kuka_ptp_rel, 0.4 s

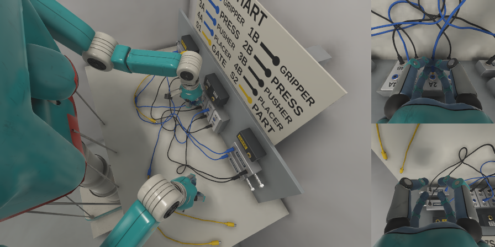R joints -10 22 -16 132 10 -91 -22, 334 -280 160, 44 1 -90, 63 71 31, 30, tips 0 -22 123, 22 0 123, 0 22 123, -22 0 123. L joints 37 -7 -26 68 6 -95 -6, 484 35 134, 16 1 -99, -71 69 -11, 8, tips 0 8 121, 9 0 122, 0 -13 124, -13 0 123. Torso joints 682. Base. Camera 237 -331 764, 26 40 -88, 91 -40 9

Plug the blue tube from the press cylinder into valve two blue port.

R: GRIP(30.3)
L: PTP_REL {A1 3.55, A2 -0.34, A3 1.94, A4 -6.39, A5 1.20, A6 3.23, A7 -0.59}
L: GRIP(0.0)
